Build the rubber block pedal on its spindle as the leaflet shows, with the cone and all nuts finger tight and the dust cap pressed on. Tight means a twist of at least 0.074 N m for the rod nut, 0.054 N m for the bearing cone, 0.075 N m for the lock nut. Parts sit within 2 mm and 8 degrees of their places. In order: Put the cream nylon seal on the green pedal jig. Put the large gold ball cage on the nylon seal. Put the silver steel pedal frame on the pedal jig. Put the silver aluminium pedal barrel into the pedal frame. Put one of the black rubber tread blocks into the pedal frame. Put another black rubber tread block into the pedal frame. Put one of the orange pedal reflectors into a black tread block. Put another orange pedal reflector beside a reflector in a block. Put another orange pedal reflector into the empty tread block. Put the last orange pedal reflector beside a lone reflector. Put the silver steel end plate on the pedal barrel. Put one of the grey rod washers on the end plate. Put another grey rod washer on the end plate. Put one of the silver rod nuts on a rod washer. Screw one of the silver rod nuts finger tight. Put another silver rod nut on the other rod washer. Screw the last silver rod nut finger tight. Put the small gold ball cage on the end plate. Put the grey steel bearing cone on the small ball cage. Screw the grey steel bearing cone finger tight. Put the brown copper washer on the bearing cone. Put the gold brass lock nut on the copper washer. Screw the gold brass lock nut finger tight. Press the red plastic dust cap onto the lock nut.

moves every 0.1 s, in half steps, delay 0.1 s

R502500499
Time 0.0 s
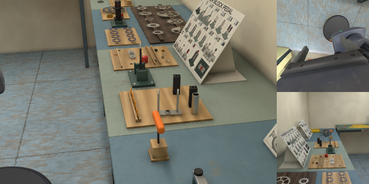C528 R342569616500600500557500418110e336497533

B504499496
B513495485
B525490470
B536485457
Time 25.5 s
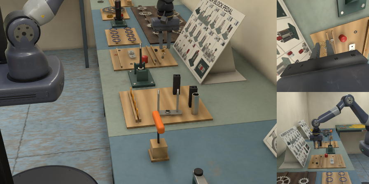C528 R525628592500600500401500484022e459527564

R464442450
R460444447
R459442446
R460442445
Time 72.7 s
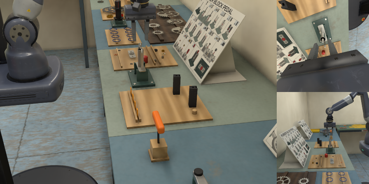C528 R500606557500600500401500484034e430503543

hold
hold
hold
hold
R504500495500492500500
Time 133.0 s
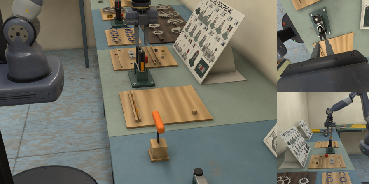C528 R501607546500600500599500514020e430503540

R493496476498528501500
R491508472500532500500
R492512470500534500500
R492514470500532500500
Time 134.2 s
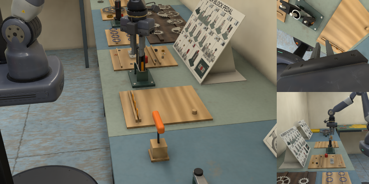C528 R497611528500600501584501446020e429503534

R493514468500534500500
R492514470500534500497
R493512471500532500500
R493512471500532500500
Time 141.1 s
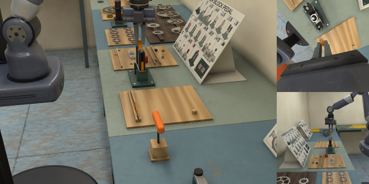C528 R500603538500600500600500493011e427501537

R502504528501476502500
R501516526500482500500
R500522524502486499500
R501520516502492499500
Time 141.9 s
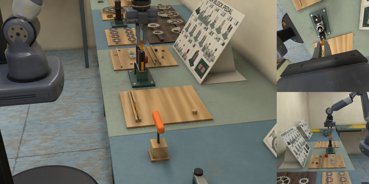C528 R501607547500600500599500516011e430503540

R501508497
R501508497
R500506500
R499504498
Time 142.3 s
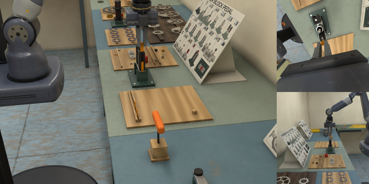C528 R501609547500600500599500515011e431503540

hold
hold
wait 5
R500502500
hold
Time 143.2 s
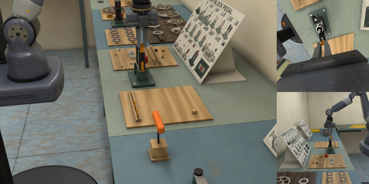C528 R501610547500600500599500515011e432504540

hold
R500500500
hold
hold
hold
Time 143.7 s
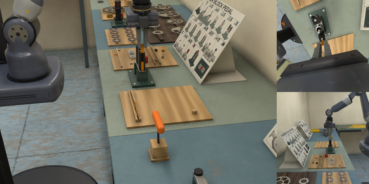C528 R501610547500600500599500515011e432504540

hold
hold
hold
R497500499
hold
R497500499
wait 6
R499498498
R501498497
R501498497
R501498497
hold
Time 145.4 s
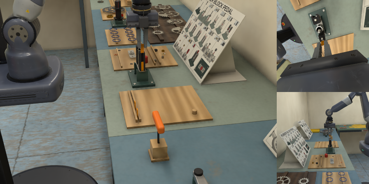C528 R501610547500600500599500515011e432504540

hold
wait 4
R499502498
hold
R498504501
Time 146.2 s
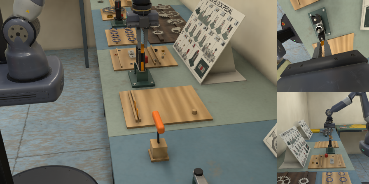C528 R502610547500600500599500515011e432504540

R498504501
R498506501
hold
hold
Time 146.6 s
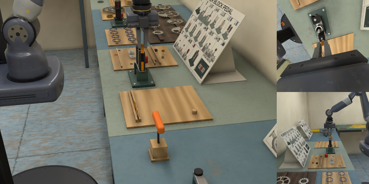C528 R502610547500600500599500515011e432504540

R497508499
hold
hold
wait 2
R499506498
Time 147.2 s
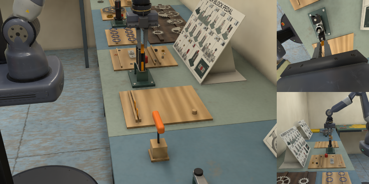C528 R501611547500600500599500515011e432504540

hold
R497504499
hold
R498502501
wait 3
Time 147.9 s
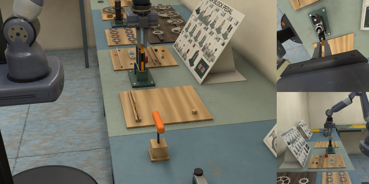C528 R501611547500600500599500515011e432504540

hold
hold
hold
hold
hold
R497502499
hold
R497500499
hold
R498498501
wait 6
R499500498
hold
R499502498
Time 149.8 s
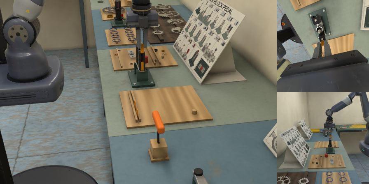C528 R501610547500600500599500515011e432504540

R499504498
hold
hold
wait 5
R497502499
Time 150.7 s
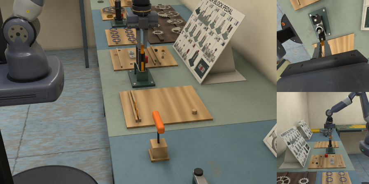C528 R501611547500600500599500515011e432504540

hold
R499502498
R499504498
R500504500
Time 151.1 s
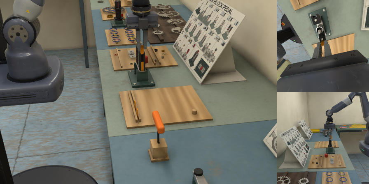C528 R501612547500600500599500515011e433504540

R500504500
hold
hold
R497500499
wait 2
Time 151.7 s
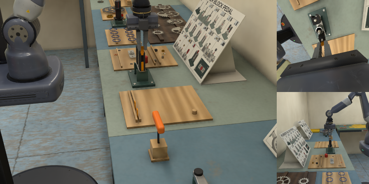C528 R501613547500600500599500515011e433504540

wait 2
R499502498
R499504498
R499506498
R500506500
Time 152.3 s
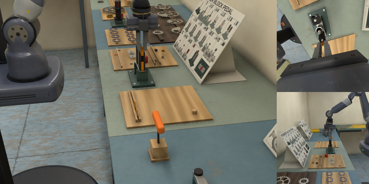C528 R501613547500600500599500515011e434504540

R500506500
hold
R499502498
R499500498
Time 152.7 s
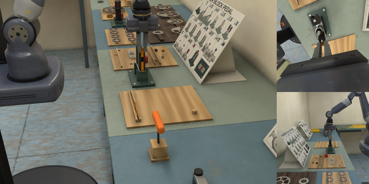C528 R501614547500600500599500515011e434505540

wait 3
R499498498500500500514
R499500498500500500509
hold
hold
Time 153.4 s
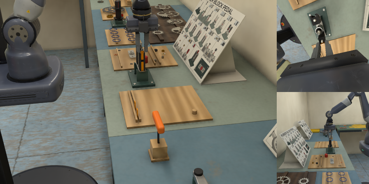C528 R501615547500600500599500515020e434505540

hold
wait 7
R500492500
R500486500
R499474498
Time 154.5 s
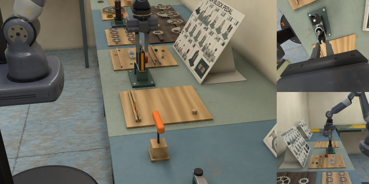C528 R501614547500600500599500515020e434505540

R498464497
R497454492500504500500
R493454486500512500500
R493472476500522500500
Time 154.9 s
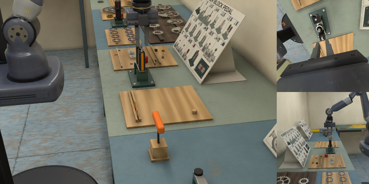C528 R501607546500600500599500514020e430503540

R494496466500528500500
R493510461500532500500
R493516461500532500500
R495516460500532500500
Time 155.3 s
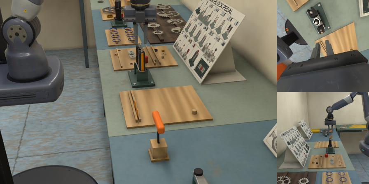C528 R500604541500600500600500498020e428502538

R497516459500534500500
R497514459500534500500
R495514460498532501500
R493514461498532501500
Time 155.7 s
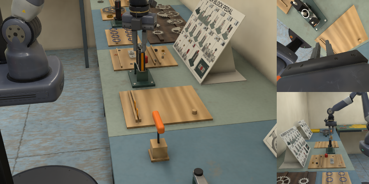C528 R499608532500600501596500472020e429502535

R494514463499532498500
R494514463499534498500
R494514463500534500500
R494514463500532500500
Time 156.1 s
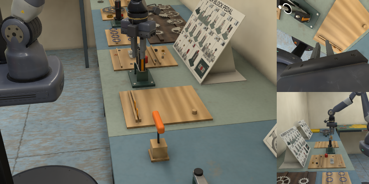C528 R498611523500600500584500446020e430503532

R496514462500532500500
R495514460500532500500
R495514460500532500500
R493514461500534500500
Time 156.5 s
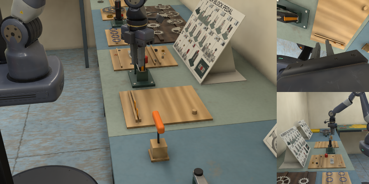C528 R497614515500600500571500429020e432504529

R494514463500534500500
R493516461498532501500
R493516461498532501504
R492514462499532498500
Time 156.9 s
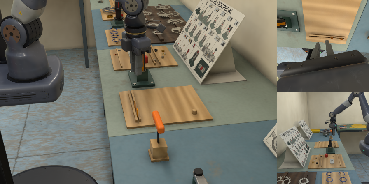C528 R496618506500600500548501412020e434505525

R493516464499532498500
R494524463500532500500
R495534465500530500504
R495546475500520500497
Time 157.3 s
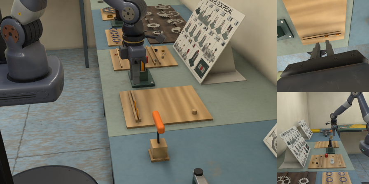C528 R495623497500600500524500403024e436507521

R497556488500508500500
R499550496
R503538501
R501528502
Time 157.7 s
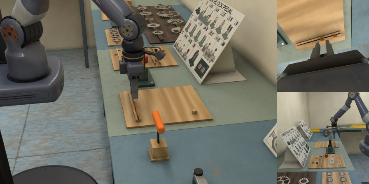C528 R494634494500600501515501401021e443512516

R499524503
R501520502
R501516502
R501510502
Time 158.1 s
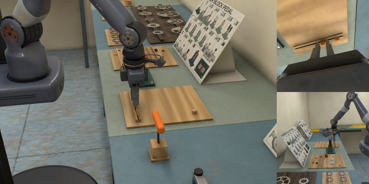C528 R495639494500600500516500401021e446515515

R500506500
hold
hold
hold
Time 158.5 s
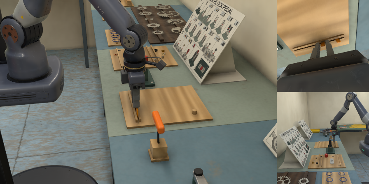C528 R495641494500600500516500401021e448516515

R498500501500500500497
hold
R498498501500500500497
hold
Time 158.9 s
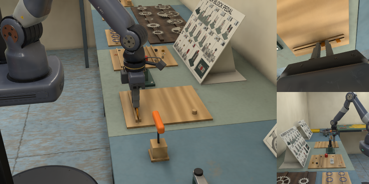C528 R495641494500600500516500401015e448516515

R497500499500500500497
R499500498
R500500500500500500497
hold
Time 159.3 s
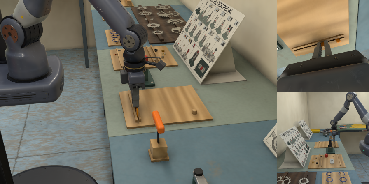C528 R495641494500600500516500401011e448516515

hold
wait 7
R498492501
R497484499
R499472498
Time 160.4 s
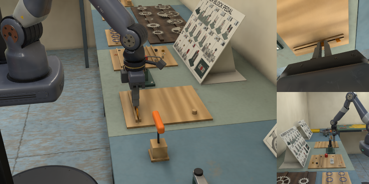C528 R495640494500600500516500401011e447515515

R501460497
R498446501500502500500
R497438509500504500500
R494436531500514500500
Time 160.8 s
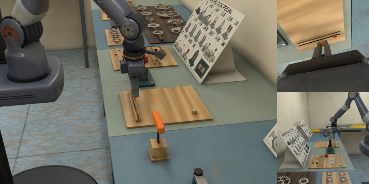C528 R495630494500600500514500401011e442511517

R490442550500526500500
R491450562500532500500
R492454563500534500500
R490458564501534502500
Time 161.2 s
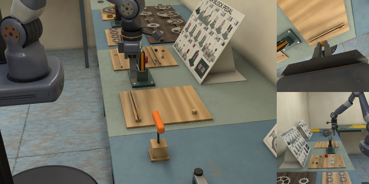C528 R493618506500600500495500400011e433505524

R492458563500534500500
R493458565500532500500
R494460567503532501500
R498466562503534501500
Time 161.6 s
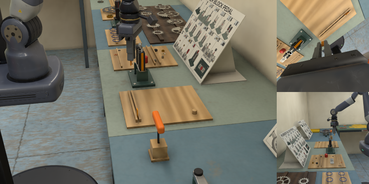C528 R492610518500600499473499404011e425501531

R500474558500534500500
R500484553500534500500
R499492549502534499500
R499496544502534499500
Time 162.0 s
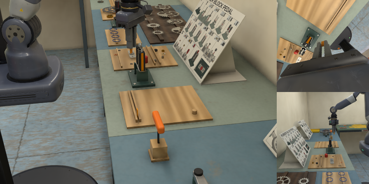C528 R492604533500600500446500416011e421500535

R499496544500534500500
R497498545501534502500
R497500545503534501500
R498498547502534499500
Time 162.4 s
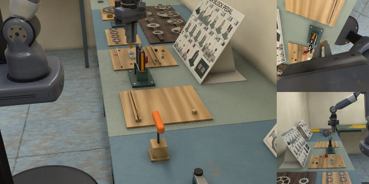C528 R492604542500600500428500430011e420500538

R500496546500532500500
R500496546500534500500
R497496545500534500500
R497496545500534500500
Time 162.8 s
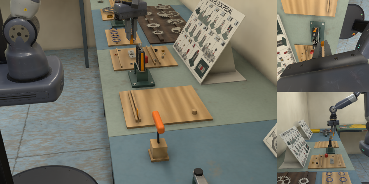C528 R491603553500600500411500454011e421500541

R499498544502532499500
R503502541502530499500
R512504535500526500500
R522510526500518500500
